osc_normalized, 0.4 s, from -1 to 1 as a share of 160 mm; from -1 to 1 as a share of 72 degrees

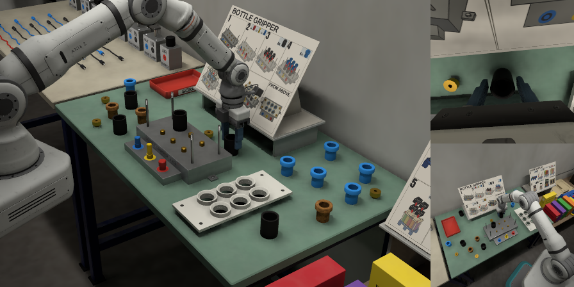R 681 -199 863, 0 0 -100, -33 -94 0, 56. Base. Camera -579 -1070 1731, 70 52 -50, 60 -80 1

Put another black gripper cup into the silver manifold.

[-0.002, -0.003, -0.004, 0.000, 0.000, 0.000, 0.71, 0.000, 0.000, 0.000]
